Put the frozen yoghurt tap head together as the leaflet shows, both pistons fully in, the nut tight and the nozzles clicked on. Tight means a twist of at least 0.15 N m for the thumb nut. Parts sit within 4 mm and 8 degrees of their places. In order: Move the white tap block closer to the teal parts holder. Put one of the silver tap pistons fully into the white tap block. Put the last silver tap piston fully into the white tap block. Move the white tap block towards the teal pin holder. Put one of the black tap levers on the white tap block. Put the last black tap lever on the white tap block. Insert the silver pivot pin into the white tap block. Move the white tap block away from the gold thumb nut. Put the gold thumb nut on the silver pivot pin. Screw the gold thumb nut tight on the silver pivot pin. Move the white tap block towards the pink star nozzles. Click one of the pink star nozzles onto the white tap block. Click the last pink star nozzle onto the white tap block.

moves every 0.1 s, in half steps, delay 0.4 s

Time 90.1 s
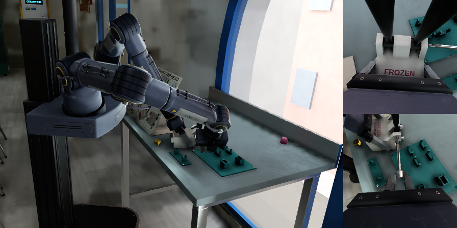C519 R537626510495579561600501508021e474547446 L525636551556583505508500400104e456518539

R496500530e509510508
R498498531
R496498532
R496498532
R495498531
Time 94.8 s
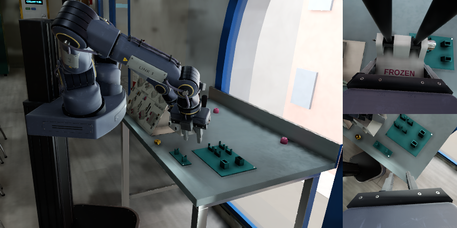C519 R520598470516591539592501461034e440510440 L524615540549584526546501411104e431521532

hold
R497498503
hold
hold
hold
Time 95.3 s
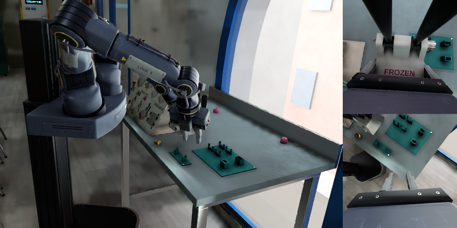C519 R520598469516591539592501461034e440510440 L524615540549583526546501411104e430521531

L498494504
L500494506
L498494504
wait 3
B499496503
B498491508
B497485513
B496479518
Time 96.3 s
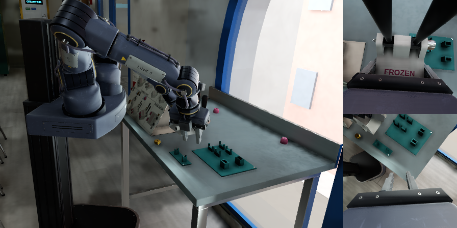C519 R520598469516591539592501461034e440510440 L524615540549583526546501411104e431521532

B495473524
B494468529
B493463533
B492457537
B492452541
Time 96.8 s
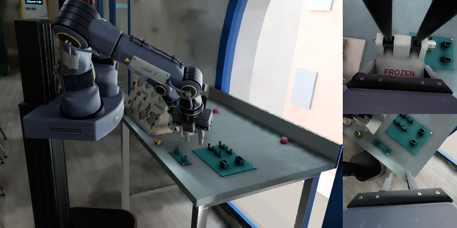C519 R523598466513591540594501467034e444510433 L522615538547583529552501414104e430521524

B492450544
B491446548
B490440553
B490438554
B489433558
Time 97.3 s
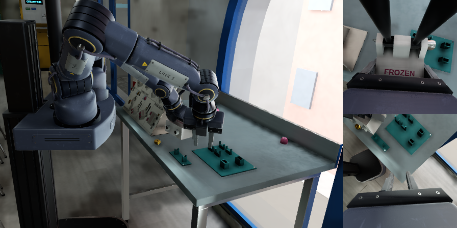C519 R530598461508591542598501479034e457510417 L520615531543583535562501422104e430521505

B489431561
B489431561
B489429563
B489428563
B489427564
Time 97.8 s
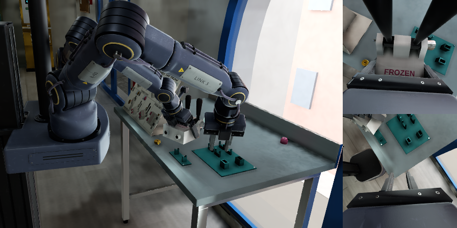C519 R543598454498591542600501503034e481510396 L517615521533583544579501439104e436521477

B489424566
L499494496 B489428563
B489426564
B489430561
B489431560
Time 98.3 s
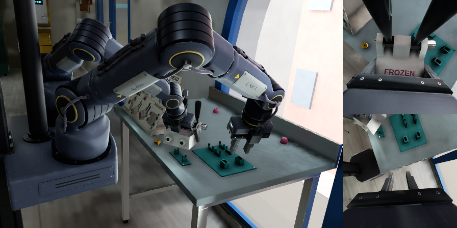C519 R559598451488591541596501527034e511510380 L518615509522583550591501459104e449521447

B489433560
B490436557
B490437555
B491442550
B491445549
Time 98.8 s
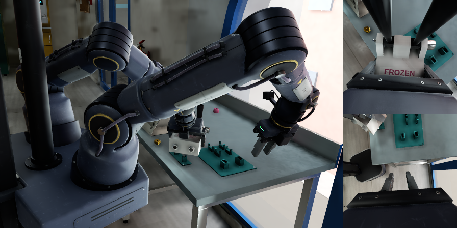C519 R573598451479591537588501548034e544510371 L520615499510583554598501481104e468521422

B491450544
B492454540
B493458537
B494464532
B494469528
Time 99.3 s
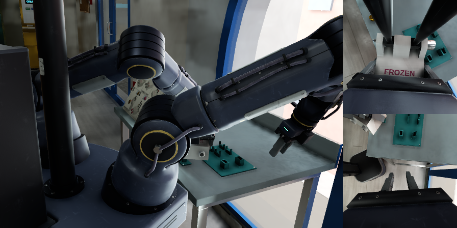C519 R584598453473591533579501562034e572510370 L524615491501583555600501498104e487521405

B495475522
B496480517
B497486512
R497498500 B498491508
hold
